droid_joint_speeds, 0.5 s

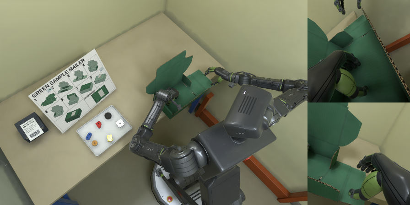R joints 2 83 -36 117 10 -9 83, 429 -302 83, 27 38 -88, 93 12 34, 60, tips 15 9 124, 21 84 125, 4 84 126, -13 85 121, -27 87 109. L joints 36 19 -54 98 48 -67 -14, 426 -28 17, 1 0 -100, -36 93 -1, 58, tips 15 -10 124, 21 -83 125, 4 -83 125, -12 -84 121, -28 -86 109. Torso joints 438. Base. Camera -31 475 1280, 35 -28 -89, -48 -87 8

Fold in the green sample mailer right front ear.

[-1.27, -0.41, 1.21, 0.21, -1.00, -0.11, 0.45, 0.37, 0.000, 0.000, 0.000, 0.000, 0.000, 0.000, 0.000, 0.000, 0.000, 0.000, 0.000, 0.000, 0.000, 0.000, 0.000, 0.00, 0.00, 0.00, 0.00, 0.00, 0.00, 0.00, 0.34, 0.000, 0.000, 0.000, 0.000, 0.000, 0.000, 0.000, 0.000, 0.000, 0.000, 0.000, 0.000, 0.000, 0.000, 0.000, 0.001, 0.000, 0.000, 0.000]
